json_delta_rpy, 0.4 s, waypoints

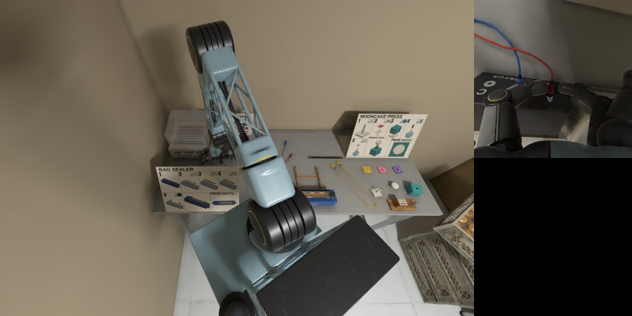R 611 -84 76, 12 -3 -99, 42 91 2, 17, tips 0 -21 158, 30 125 157, 0 19 160, -30 124 157. Base. Head -32 57. Camera 1 168 1094, 46 -28 -84, -52 -85 0

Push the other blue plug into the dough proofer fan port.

{"arm": {"position": {"x": -47.6, "y": -47.9, "z": 37.2}, "rotation": {"roll": 1.9, "pitch": -1.8, "yaw": -4.8}, "grip": 0.13, "thumb": {"thumb_x": 0.0, "thumb_y": -1.9, "thumb_z": 0.0}, "index": {"index_x": 0.0, "index_y": -0.6, "index_z": -0.2}, "middle": {"middle_x": 0.0, "middle_y": 1.7, "middle_z": 0.0}, "ring": {"ring_x": 0.0, "ring_y": 0.1, "ring_z": -0.1}}, "base": {"forward": 0.1, "left": 0.0, "turn_left": 0.0}}
